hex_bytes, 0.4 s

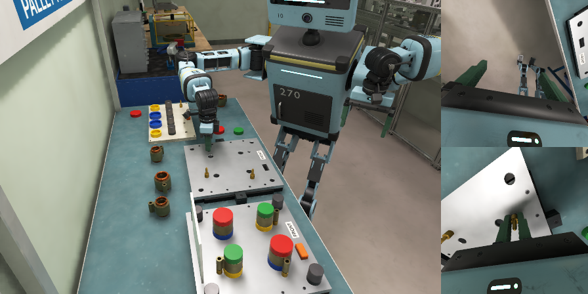R -51 655 1002, 0 100 0, 7 0 100, 15. L 447 462 811, 0 100 0, -83 0 55, 110. Base. Camera 1589, 0 55 84, 100 0 0

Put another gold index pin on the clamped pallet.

80080285C800800800FFF800800800800800800000800800800
